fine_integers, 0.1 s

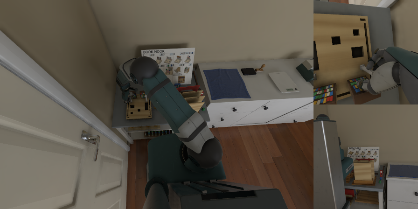R 529 325 846, 46 -40 -79, -47 65 -60, 18, tips 16 42 124, 23 73 100, 4 76 104. Base. Head -3 61. Camera 5 169 1651, 48 -3 -88, -6 -100 0
52875,32549,84629,-8880,25553,-8040,1794,1592,4155,12375,2323,7308,10007,404,7592,10442,0,0,0,-594,10716

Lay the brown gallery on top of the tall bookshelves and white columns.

52381,33305,84664,-9038,25468,-8005,1888,1522,4097,12374,2322,7365,10011,420,7514,10385,1,0,1,-583,10717
